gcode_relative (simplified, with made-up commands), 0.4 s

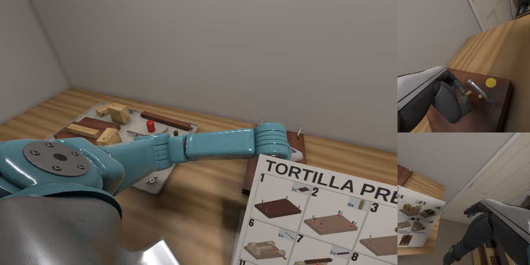R 421 -278 383, 0 0 -100, 100 0 0, 96, tips 15 -12 123, 21 106 124, 4 106 125. L 542 158 35, 3 -7 -100, -100 0 -3, 0, tips 18 -36 106, 19 -53 108, 7 -45 63. Base. Head 50 40. Camera 129 65 497, 49 58 -65, 76 -65 0

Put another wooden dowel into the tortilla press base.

T2 G91 G1 X13.0 Y0.2 Z16.3
